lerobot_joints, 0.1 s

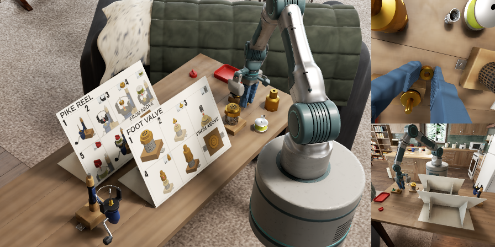R joints 34 54 99 10 31 -46, 496 -282 34, -1 12 -99, -6 99 12, 24. Torso joints 263. Base. Camera -522 1134 1410, 52 -55 -66, -70 -71 3
{"j1.pos": 33.6, "j2.pos": 53.6, "j3.pos": 99.2, "j4.pos": 10.3, "j5.pos": 31.4, "j6.pos": -45.8, "grip.pos": 26, "t1.pos": 262.8, "forward.pos": 0.0, "left.pos": 0.0, "turn_left.pos": 0.0}

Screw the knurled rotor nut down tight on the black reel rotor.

{"j1.pos": 32.3, "j2.pos": 45.9, "j3.pos": 104.3, "j4.pos": 9.7, "j5.pos": 33.9, "j6.pos": -43.7, "grip.pos": 0, "t1.pos": 262.9, "forward.pos": 0.0, "left.pos": 0.0, "turn_left.pos": 0.0}
